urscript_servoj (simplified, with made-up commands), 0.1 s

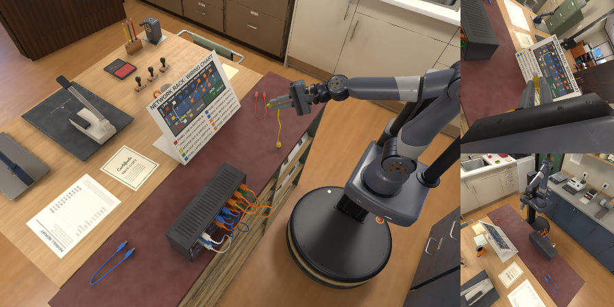R joints 77 1 108 61 17 44, 218 -453 1191, 43 -78 -45, -11 -54 83, 13. Torso joints 512. Base. Camera 950 -124 2005, -47 -33 -82, -58 81 0
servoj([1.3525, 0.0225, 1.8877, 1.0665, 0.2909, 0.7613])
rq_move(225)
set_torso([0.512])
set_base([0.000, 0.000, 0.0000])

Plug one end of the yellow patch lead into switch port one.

servoj([1.3145, 0.0224, 1.8802, 1.1255, 0.2017, 0.7317])
rq_move(255)
set_base([0.000, 0.000, 0.0001])
